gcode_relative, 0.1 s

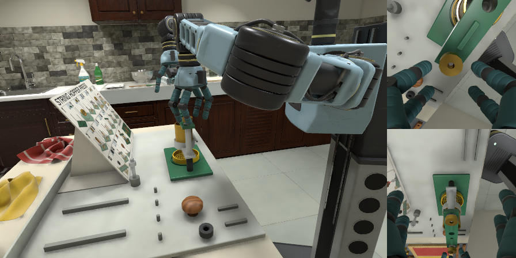R 528 -70 241, -10 24 -97, -92 -38 0, 112, tips 18 -66 131, 19 66 131, -19 66 131, -19 -66 131. L 413 175 203, 0 0 -100, -56 -83 0, 47, tips 18 31 131, 19 -31 131, -19 -31 131, -19 31 131. Base. Camera 295 754 377, 19 -92 -34, -98 -18 -4

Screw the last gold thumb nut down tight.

T2 G91 G1 X-0.5 Y-2.3 Z0.1 A0.0 B0.0 C8.4 S46.3
